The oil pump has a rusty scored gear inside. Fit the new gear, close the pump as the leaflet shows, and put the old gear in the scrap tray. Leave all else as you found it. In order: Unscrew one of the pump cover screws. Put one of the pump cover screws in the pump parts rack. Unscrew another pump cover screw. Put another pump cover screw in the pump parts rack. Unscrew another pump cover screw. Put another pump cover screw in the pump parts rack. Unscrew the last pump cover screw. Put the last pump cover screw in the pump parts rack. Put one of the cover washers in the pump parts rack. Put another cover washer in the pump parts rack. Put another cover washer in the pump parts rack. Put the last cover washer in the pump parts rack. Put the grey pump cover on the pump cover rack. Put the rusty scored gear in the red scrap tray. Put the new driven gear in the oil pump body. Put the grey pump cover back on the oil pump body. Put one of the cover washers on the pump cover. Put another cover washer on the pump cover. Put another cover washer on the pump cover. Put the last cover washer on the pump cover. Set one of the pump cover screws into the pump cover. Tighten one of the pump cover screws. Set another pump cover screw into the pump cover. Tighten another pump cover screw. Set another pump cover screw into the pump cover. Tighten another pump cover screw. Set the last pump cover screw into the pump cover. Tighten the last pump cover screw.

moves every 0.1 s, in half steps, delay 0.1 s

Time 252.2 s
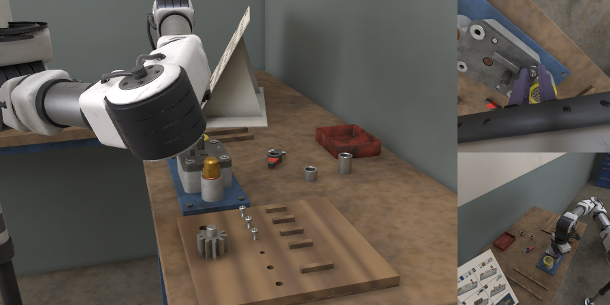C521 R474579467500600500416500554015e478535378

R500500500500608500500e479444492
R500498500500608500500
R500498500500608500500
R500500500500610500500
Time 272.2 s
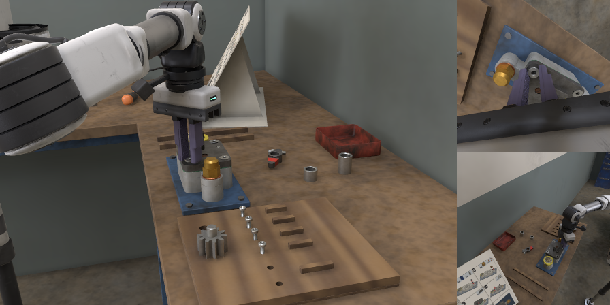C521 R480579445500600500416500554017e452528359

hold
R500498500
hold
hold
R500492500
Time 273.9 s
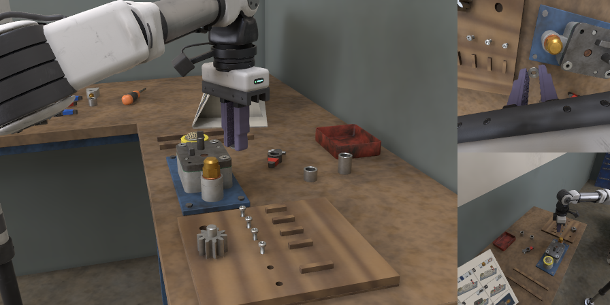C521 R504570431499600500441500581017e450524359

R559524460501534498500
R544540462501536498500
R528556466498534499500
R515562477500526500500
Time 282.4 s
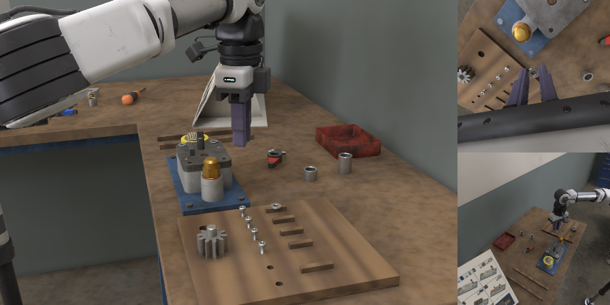C521 R505569431500600500523500597017e452524360

R544512431498464499500
R544518433500464500500
R542526437500464500500
R535542448498464499500
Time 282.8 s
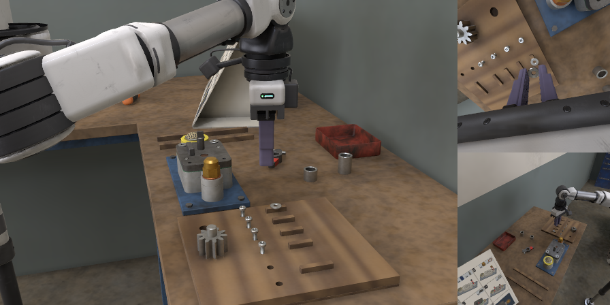C521 R513572419499600500500500600017e450530357

R526556459498466499500
R515560475501472498500
R505554489501480498500
R501544496
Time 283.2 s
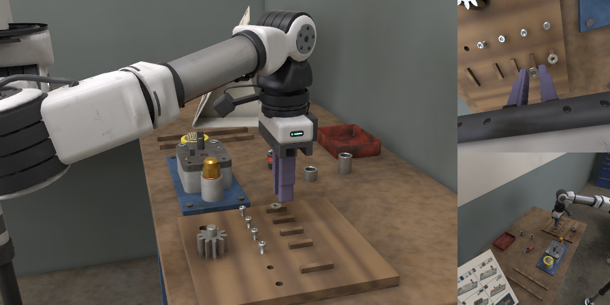C521 R518583411500600500477500597017e448538355

R500534500
R499520502500500500500
R498510501
hold
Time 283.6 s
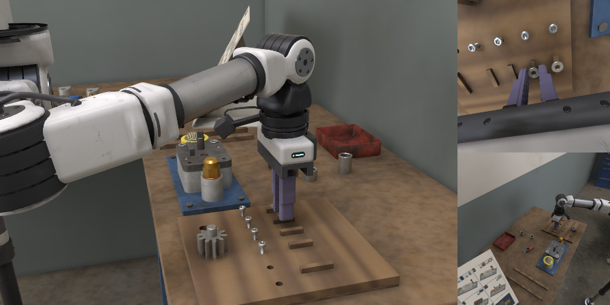C521 R517590411500600500475500597017e448542355

R500502500
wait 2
R499502502
R499504502
R499504502
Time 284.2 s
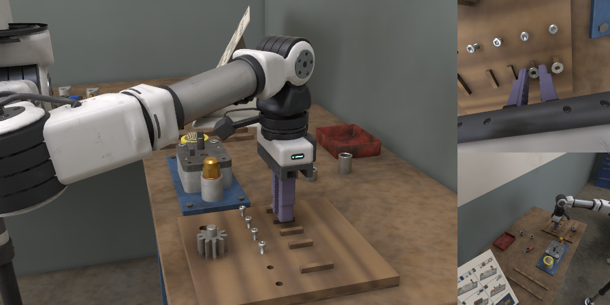C521 R517590411500600500475500597017e448542355

hold
R502502501
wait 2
R500502500
R500502500500500500515
R500502500500500500508
hold
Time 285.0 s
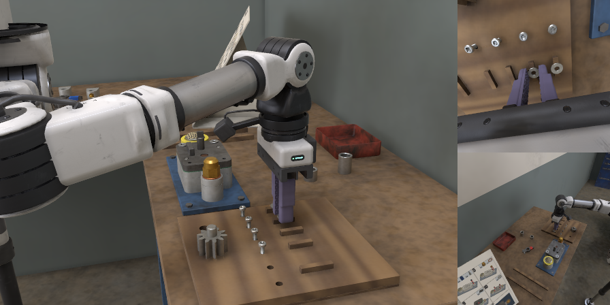C521 R518591411500600500475500597017e448543355

hold
hold
R500500500500500500495
hold
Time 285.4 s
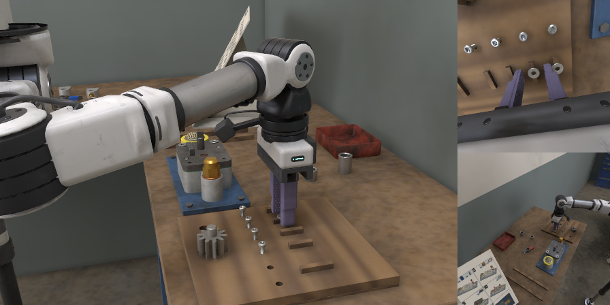C521 R518591411500600500475500597032e448543355

hold
hold
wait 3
R500492500500500500503
R499484502
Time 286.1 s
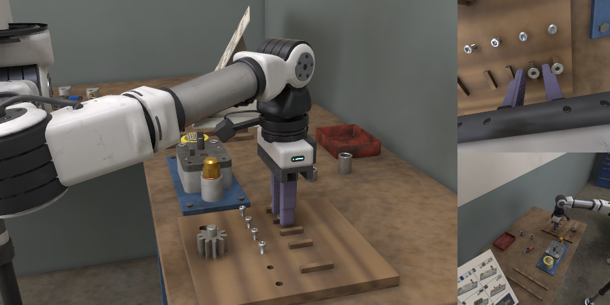C521 R518591411500600500475500597027e448542355

R499472502
R498462499
R498448501500494500503
R495436509500490500495
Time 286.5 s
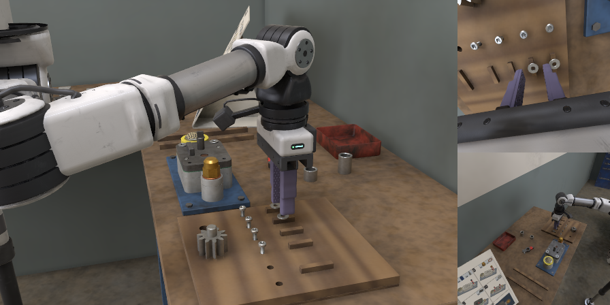C521 R517585412500600500475500597030e448540355

R486430527500482500500
R475432545500476500500e507442512
R462448560500474500505e504432516
R455466571500474500500e510450517
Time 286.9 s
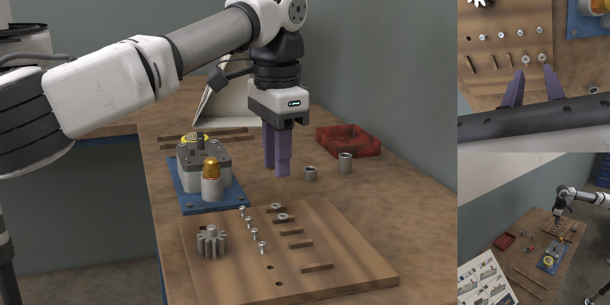C521 R515571417500600500463500593026e449531357

R454482576500472500500
R453488578499472502500
R453496578501474502500
R453502578502474501500
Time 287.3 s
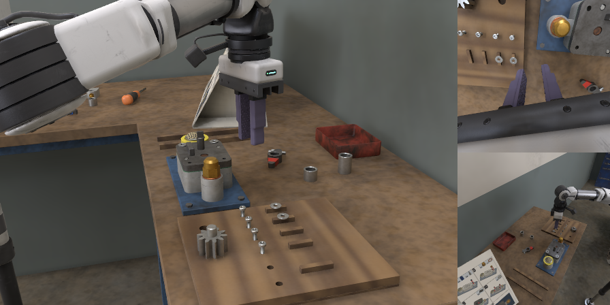C521 R505566433500600499445501584025e453524361

R455504581502474501500
R458502584500474500500e549484541
R462502585500472500500e553482548
R466504584500472500500e558486554
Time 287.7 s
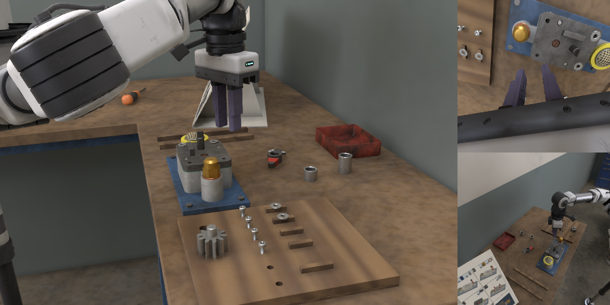C521 R496566450500600500430501572025e463522367

R473514582502474501500e563504557
R480526573502476501500e561520557
R488540551502480501500
R495548526500486500500
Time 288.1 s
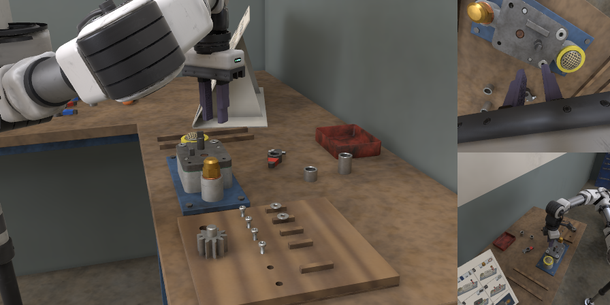C521 R490570469500600500417501555025e478523381

R498544508500492500500
R498536501
R499524498
R501512498
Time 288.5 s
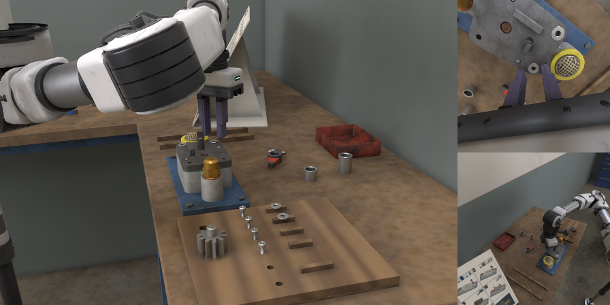C521 R489578471500600499414500551025e479526381

hold
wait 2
R500500500
R498502499
R498504499
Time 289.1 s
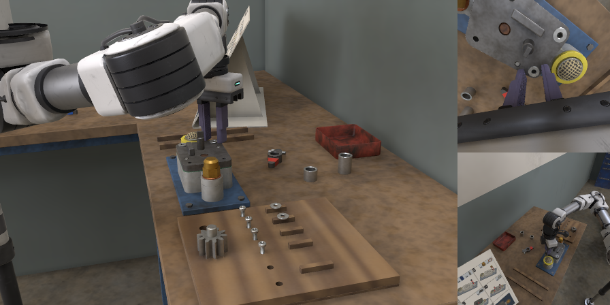C521 R489580470500600500414500551025e479527381

R500504500
R500504500
R500504500
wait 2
R500502500500500500495
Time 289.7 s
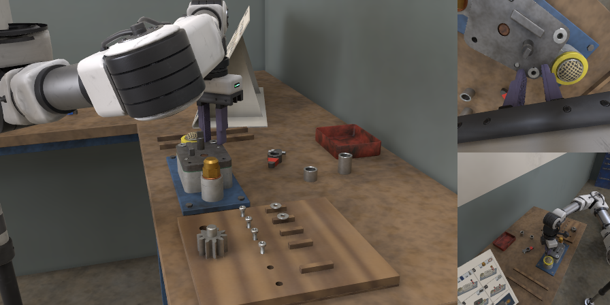C521 R489581470500600500414500551025e479528381

hold
hold
R500504500500500500495
hold
R500502500500500500495
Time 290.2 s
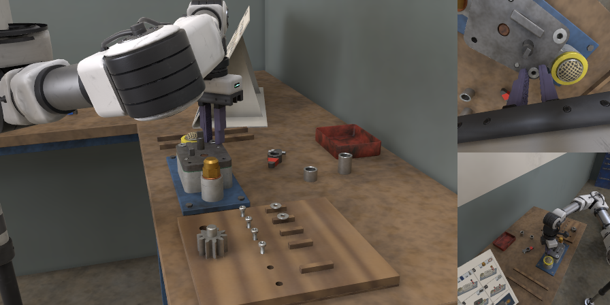C521 R489581470500600500414500551018e479528381

hold
hold
hold
R500502500500500500505
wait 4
R500496500
R500486500
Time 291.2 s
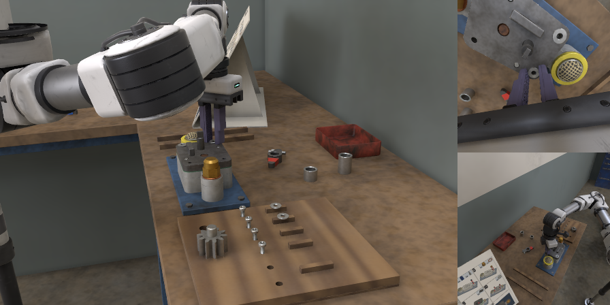C521 R489581470500600500414500551017e479528381

R501470498
R502456494
R509448484500504500500
R516448465500510500500
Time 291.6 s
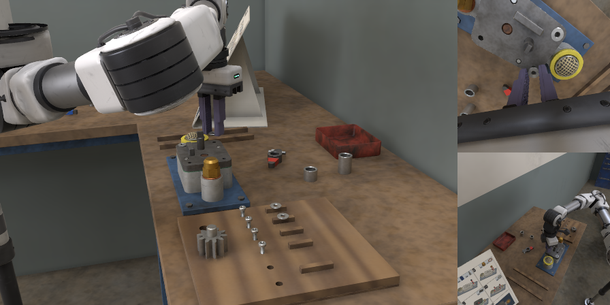C521 R489574470500600500414500551017e477524380

R527466439500518500500
R537484419500524500500
R539498411499526502500
R541502412498526499500e442508448
